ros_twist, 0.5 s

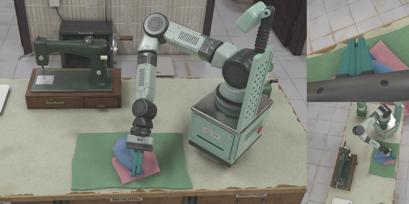R 141 374 864, -41 63 -66, 84 54 -1, 3. Camera -509 1120 1951, 49 -62 -61, -76 -65 5

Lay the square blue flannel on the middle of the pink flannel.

twist: {linear: {x: -0.040, y: -0.040, z: 0.041}, angular: {x: 0.00, y: -0.02, z: -0.01}}
gripper: {position: 0.000}
